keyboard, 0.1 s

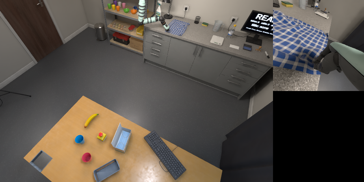R 501 1364 2248, 9 97 23, 84 5 -54, 0, tips 15 38 125, 21 52 126, 5 44 64, -12 41 57, -27 39 52. Base. Camera 1442, 0 80 59, 100 0 0

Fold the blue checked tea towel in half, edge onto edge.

> d6 r1 s1 ring 0 1 -1
